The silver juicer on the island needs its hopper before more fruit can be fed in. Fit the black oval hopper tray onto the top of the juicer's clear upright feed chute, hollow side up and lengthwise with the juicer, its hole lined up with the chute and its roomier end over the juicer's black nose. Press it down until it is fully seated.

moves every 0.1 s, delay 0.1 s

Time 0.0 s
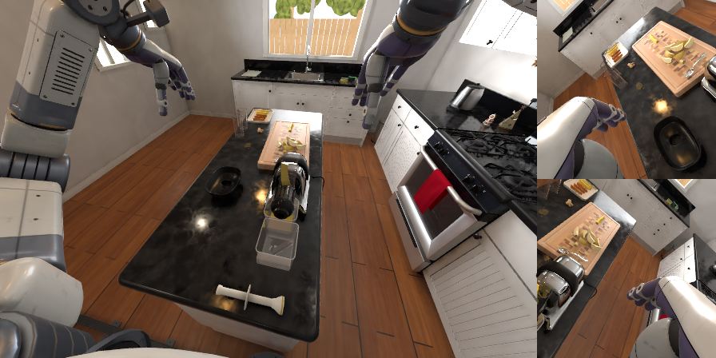C542 R547534335500600500523500597096t515488623i521606624m504606625r487607622l472604602e609514271 L442542368500600500477500403096t515512623i521394624m504394625r487393622l472396602e392553310

hold
B500503497
B500510488
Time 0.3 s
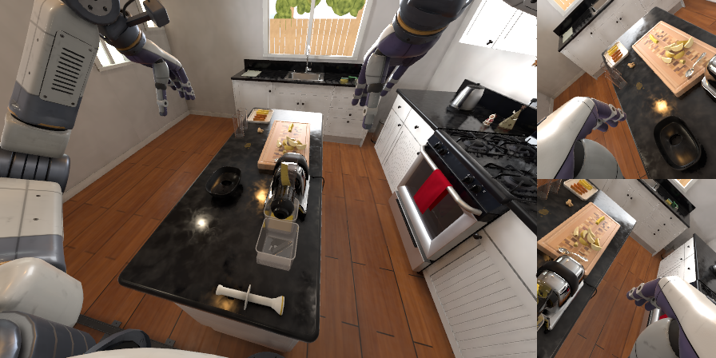C542 R547534335500600500523500597096t515488623i521606624m504606625r487607622l472604602e609514271 L442542368500600500477500403096t515512623i521394624m504394625r487393622l472396602e392553310

B500520475
B500531462
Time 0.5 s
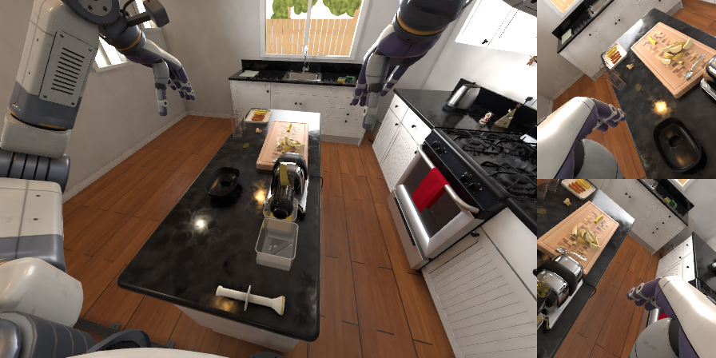C542 R547534335500600500523500597096t515488623i521606624m504606625r487607622l472604602e608514272 L442541368500600500477500403096t515512623i521394624m504394625r487393622l472396602e391553309

B499542450
B496551441
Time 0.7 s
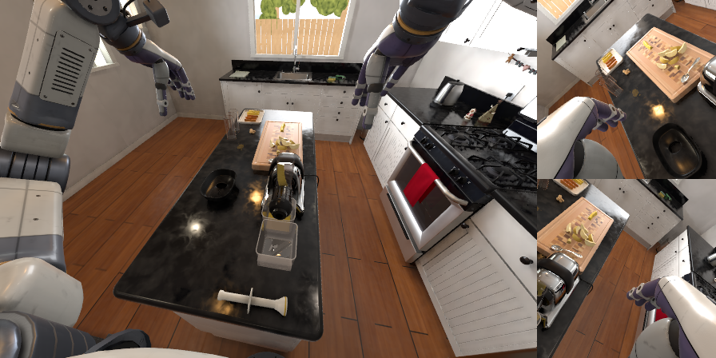C542 R547534335500600500523500597096t515488623i521606624m504606625r487607622l472604602e609514273 L442541368500600500477500403096t515512623i521394624m504394625r487393622l472396602e391553308

B494558433
B491563426
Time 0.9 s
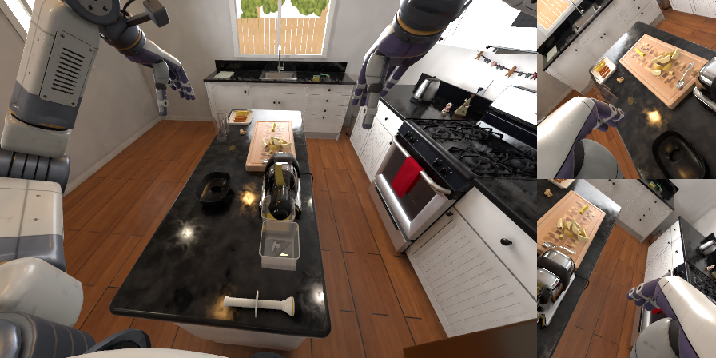C542 R547534335500600500523500597096t515488623i521606624m504606625r487607622l472604602e610514273 L442542368500600500477500403096t515512623i521394624m504394625r487393622l472396602e392553307

B487566421
B482569418
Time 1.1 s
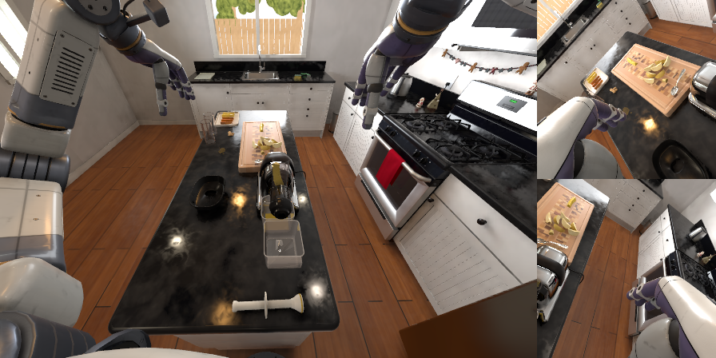C542 R547534335500600500523500597096t515488623i521606624m504606625r487607622l472604602e611514275 L442542368500600500477500403096t515512623i521394624m504394625r487393622l472396602e393553307

B479568419
B476564421
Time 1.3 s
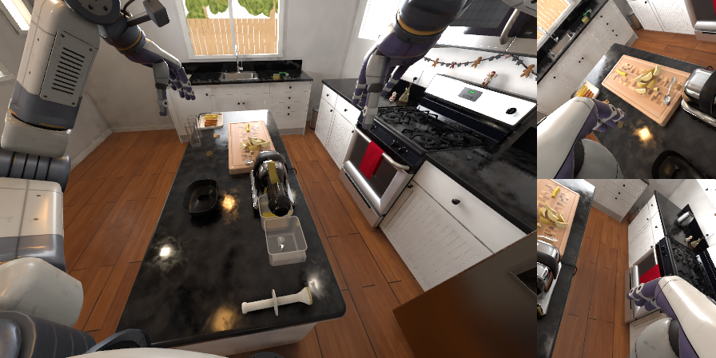C542 R547534335500600500523500597096t515488623i521606624m504606625r487607622l472604602e611514275 L442542368500600500477500403096t515512623i521394624m504394625r487393622l472396602e393553307

B473559424
B472552430
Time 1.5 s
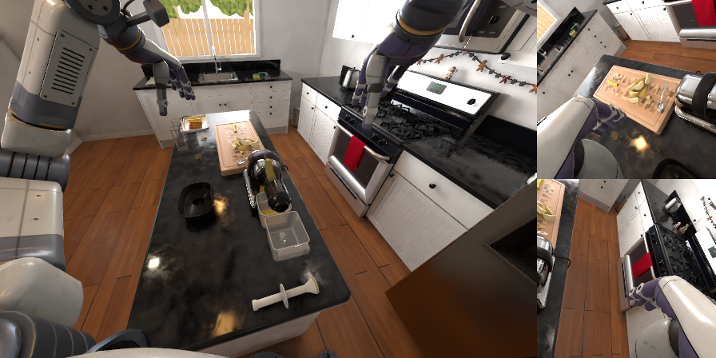C542 R547534335500600500523500597096t515488623i521606624m504606625r487607622l472604602e611514275 L442542368500600500477500403096t515512623i521394624m504394625r487393622l472396602e393553308

B473545438
B477536448
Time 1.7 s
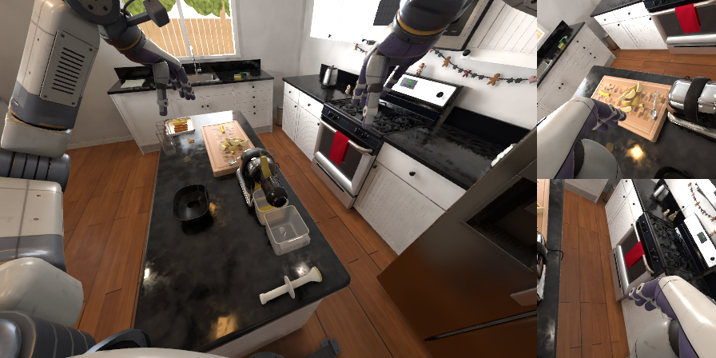C542 R547534335500600500523500597096t515488623i521606624m504606625r487607622l472604602e611514275 L442542368500600500477500403096t515512623i521394624m504394625r487393622l472396602e393553309

B481527460
B485518471
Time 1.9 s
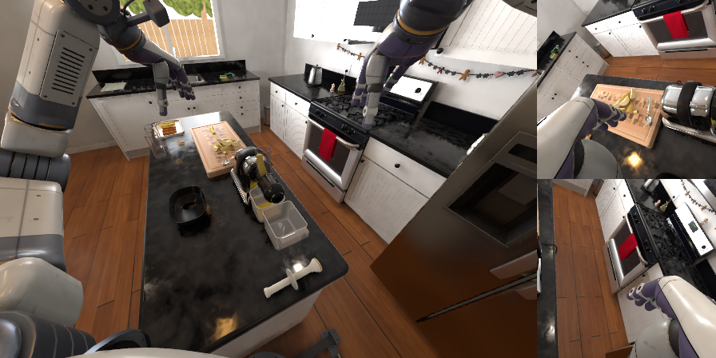C542 R547534335500600500523499597096t515488623i521606624m504606625r487607622l472604602e610514274 L442541368500600500477500403096t515512623i521394624m504394625r487393622l472396602e392553310

B492509485
hold
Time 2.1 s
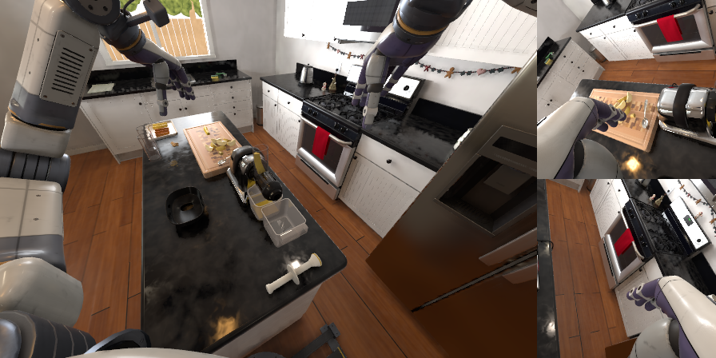C542 R547534335501600500523500597096t515488623i521606624m504606625r487607622l472604602e610514273 L442542368500600500477500403096t515512623i521394624m504394625r487393622l472396602e393553310

hold
hold
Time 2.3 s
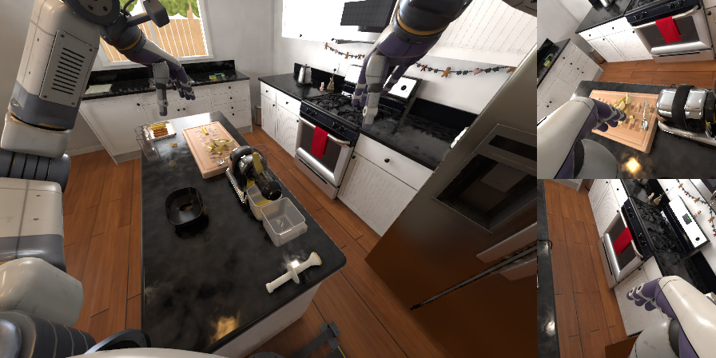C542 R547534335500600500523500597096t515488623i521606624m504606625r487607622l472604602e609514272 L442542368500600500477500403096t515512623i521394624m504394625r487393622l472396602e392553310

hold
hold
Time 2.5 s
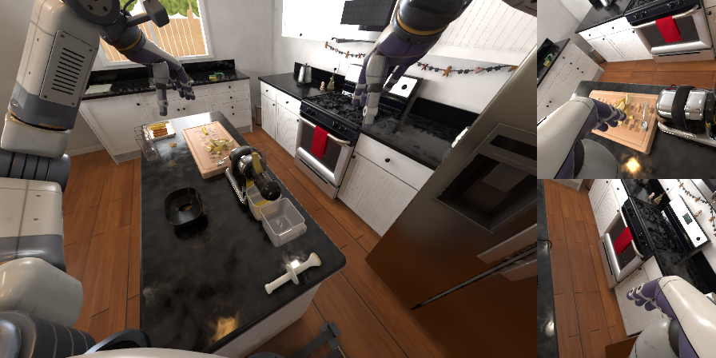C542 R547534335500600500523500597096t515488623i521606624m504606625r487607622l472604602e608514271 L442542368500600500477500403096t515512623i521394624m504394625r487393622l472396602e391553309

hold
hold
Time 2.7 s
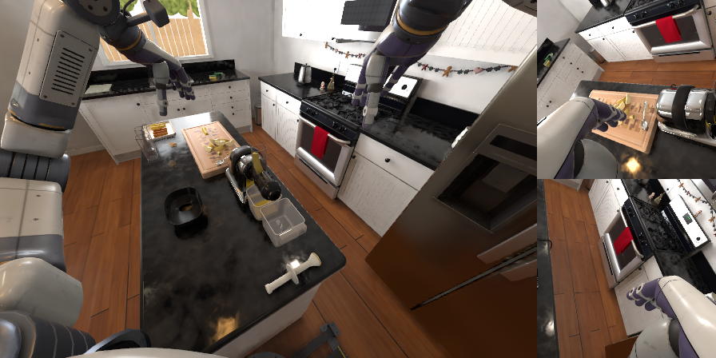C542 R547534335500600500523500597096t515488623i521606624m504606625r487607622l472604602e609514271 L442542368500600500477500403096t515512623i521394624m504394625r487393622l472396602e392553310

hold
hold
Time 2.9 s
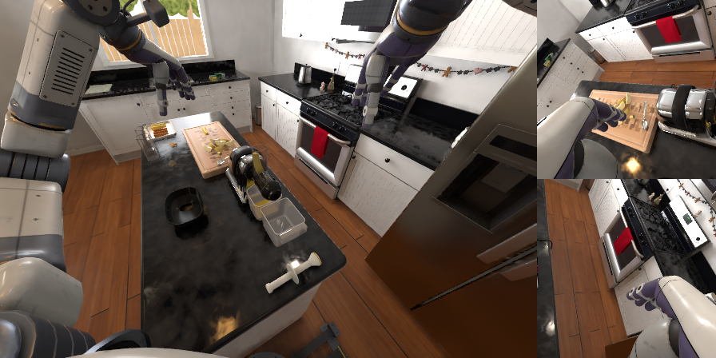C542 R547534335500600500523500597096t515488623i521606624m504606625r487607622l472604602e609514272 L442542368500600500477500403096t515512623i521394624m504394625r487393622l472396602e392553310

L494507500500504500500t500489501i500511501m500512500r500512500l500509505e490502491
L486516498500509500500e479504481
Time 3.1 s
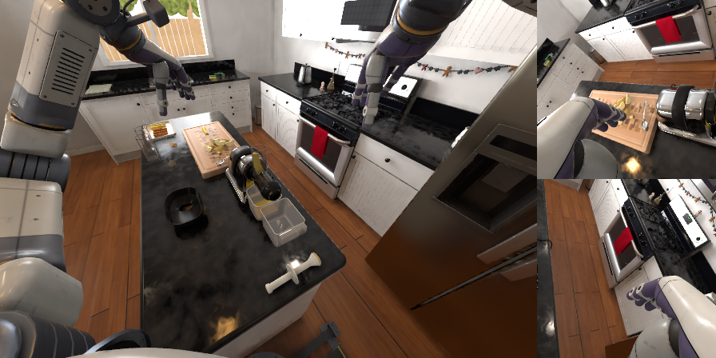C542 R547534335500600500523500597096t515488623i521606624m504606625r487607622l472604602e609514271 L442542368500600500477500403096t515512623i521395624m504394625r487393622l472396602e392553310

L476526497501514499500t500487501i500513500m500512500r500512500l501509504
L471532496501517499500t500488500i500511500m500512500r500512500l501509503
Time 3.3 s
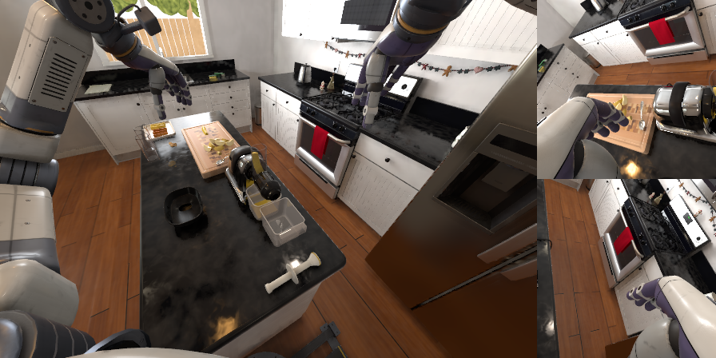C542 R547534335500600500523500597096t515488623i521606624m504606625r487607622l472604602e608514271 L439546367500600500469500405082t515502624i521405625m504405625r487404622l472404606e388554306

L467536498501518499500t500488500i500512500m500512500r500512500l500508502
L467536500500518499500t500490500i500505500m500511500r500511500l500510502
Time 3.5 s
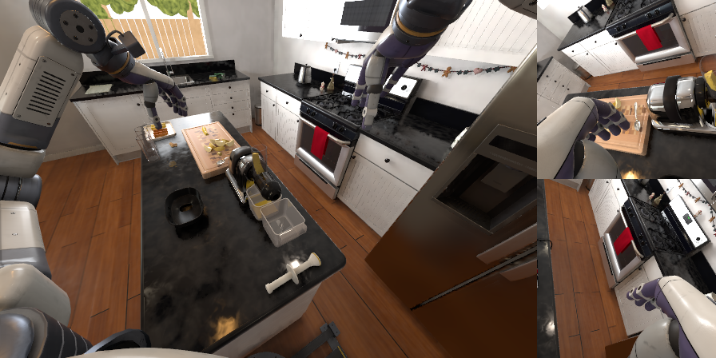C542 R547534335500600500523500597096t515488623i521606624m504606625r487607622l472604602e609514272 L433553367500600501458501409068t515495625i521412625m504411625r488411622l473409608e382558300

L469536501500519499500t500496500i500505500m500505500r500505500
L472535500501519499500t500501500i500501500m500500499r500503500l500504500
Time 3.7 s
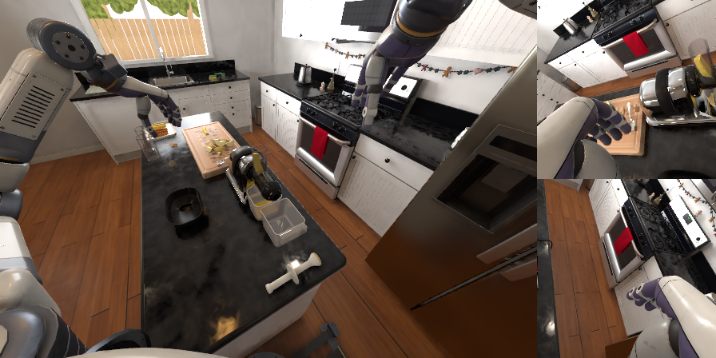C542 R547534335500600500523500597096t515488623i521606624m504606625r487607622l472604602e609514271 L427560367501600501447501415057t515489625i521416625m504418625r488418622l472415609e377560293

L474536499501519499500t500495500i500504500m500501500r500501500
L475537498501518499500t500498500i500502500
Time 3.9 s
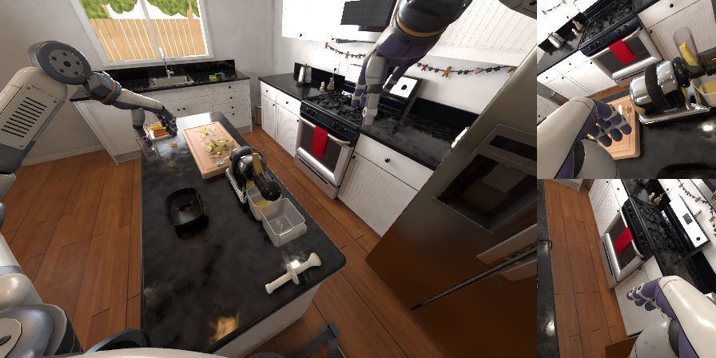C542 R547534335500600500523500597096t515488623i521606624m504606625r487607622l472604602e609514271 L421567367502600501436502423057t515489625i521418625m504418625r488419622l473417609e373561287

L476542498501517499500t500494500i500504500m500503500
L477547498501515500500t500501500i500501500m500501500
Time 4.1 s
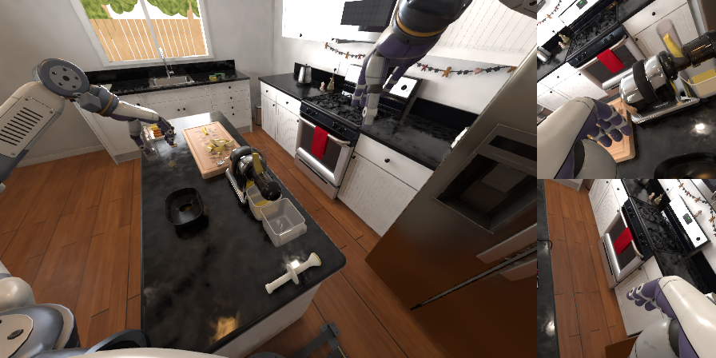C542 R547534335500600500523500597096t515488623i521606624m504606625r487607622l472604602e609514271 L416575366503600501427503432052t515486625i521420625m504419625r488419622l472417609e371561283

L480551499500514500500t500501500
L483552499500514500500i500499500
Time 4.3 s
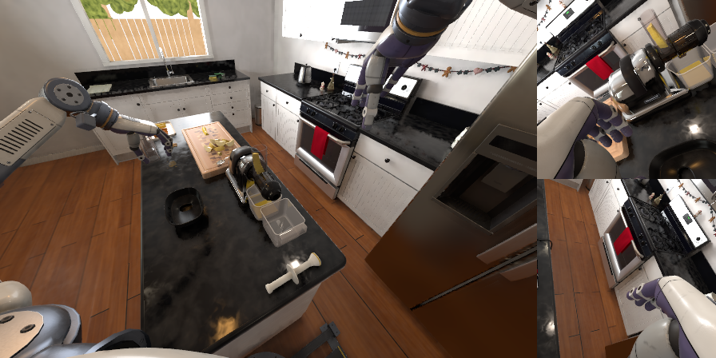C542 R547534335500600500523500597096t515488623i521606624m504606625r487607622l472604602e609514271 L412584366503600502420504440050t515486625i521421625m504420625r488419622l472417609e369561279

L485553500500514499500i500499500
L486553500501514500500
